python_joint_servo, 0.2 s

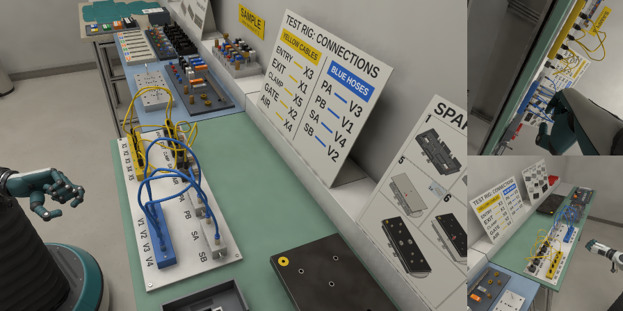R joints -45 20 109 -80 -59 33, 203 -454 934, 1 -98 -19, 100 1 0, 9, tips 17 30 107, 17 64 108, 6 43 74, -10 40 66, -21 39 60. Torso joints 446. Base. Camera 112 -1037 1480, 56 53 -64, 69 -73 0
arm.servo_j([-0.781, 0.358, 1.897, -1.398, -1.023, 0.574])
arm.gripper.move(0.009)
arm.move_thumb(0.017, 0.030, 0.107)
arm.move_index(0.017, 0.064, 0.108)
arm.move_middle(0.006, 0.043, 0.074)
arm.move_ring(-0.010, 0.040, 0.066)
arm.move_little(-0.021, 0.039, 0.060)
torso.move(0.446)
base.move(0.000, 0.000, 0.000)

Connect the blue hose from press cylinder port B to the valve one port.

arm.servo_j([-0.789, 0.355, 1.901, -1.405, -1.025, 0.579])
arm.move_thumb(0.017, 0.030, 0.106)
